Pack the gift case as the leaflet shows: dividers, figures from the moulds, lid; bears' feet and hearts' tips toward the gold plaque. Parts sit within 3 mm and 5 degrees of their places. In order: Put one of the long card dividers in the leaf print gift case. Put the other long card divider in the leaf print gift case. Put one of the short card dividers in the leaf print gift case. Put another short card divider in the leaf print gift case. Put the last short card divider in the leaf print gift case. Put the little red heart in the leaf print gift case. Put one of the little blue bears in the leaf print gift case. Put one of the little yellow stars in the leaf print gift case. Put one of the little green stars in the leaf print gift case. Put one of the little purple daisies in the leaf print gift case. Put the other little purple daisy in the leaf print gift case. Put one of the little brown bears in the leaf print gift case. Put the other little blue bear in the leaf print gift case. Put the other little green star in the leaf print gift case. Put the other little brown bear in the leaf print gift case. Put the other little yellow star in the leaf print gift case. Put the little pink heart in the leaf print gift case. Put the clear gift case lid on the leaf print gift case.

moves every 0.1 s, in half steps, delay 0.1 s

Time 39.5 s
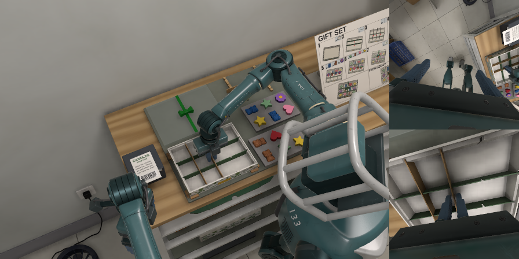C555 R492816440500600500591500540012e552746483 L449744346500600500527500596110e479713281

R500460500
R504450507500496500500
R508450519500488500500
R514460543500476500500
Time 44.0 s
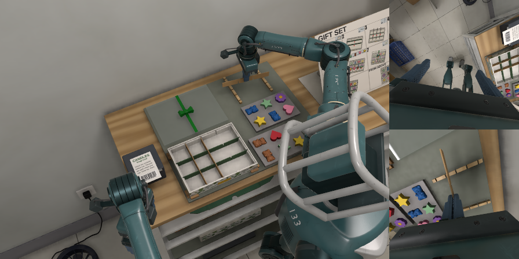C555 R528802518499600501480499598001e596743486 L449744346500600500527500596110e478712281

R471508391501566502500
R473504387501568502500
R470500385499568503500
R464498387499568503500
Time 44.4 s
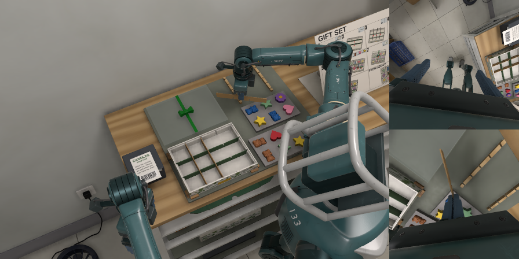C555 R522803495499600502527498596001e597742485 L449744346500600500527500596110e478712281

R462496387499568503500
R466498387498568501500
R468500386498568501500e440496507 Le500502500
R466502387499566503500e430492506
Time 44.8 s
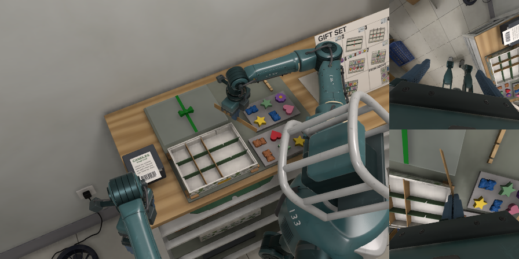C555 R515803472499600503569499573001e590743487 L449744346500600500527500596110e478712281

R465504394501556502500e424492502
R473514403498544501500
R477516428498528501500
R485516456
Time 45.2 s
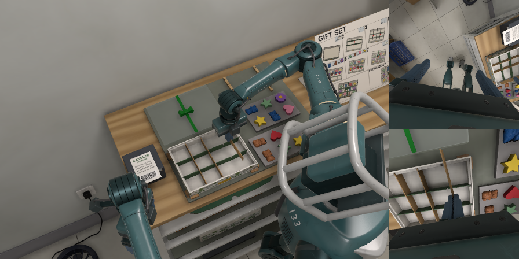C555 R508804450499600504590500543001e574742488 L449744346500600500527500596110e478713281

R492510477
hold
R500500500
hold
